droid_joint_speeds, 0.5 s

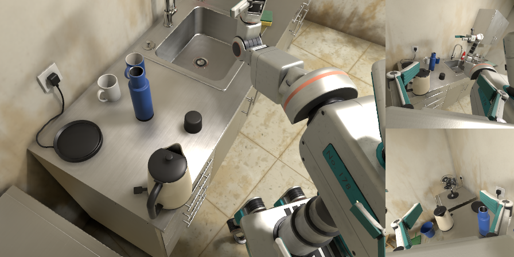R joints 30 67 62 112 -116 129 -39, 328 -527 508, 86 48 -18, 48 -87 -6, 144. L joints 69 39 -10 134 -92 79 -6, 328 85 488, 10 -99 -14, -99 -11 5, 144. Torso joints 305. Camera 581 158 990, -17 -52 -84, -96 27 2

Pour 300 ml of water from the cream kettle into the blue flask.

[0.12, -0.05, -0.29, 0.21, -0.20, -0.06, 0.28, 0.56, -0.01, 0.00, 0.00, 0.00, 0.00, 0.00, 0.00, 0.00, 0.002]
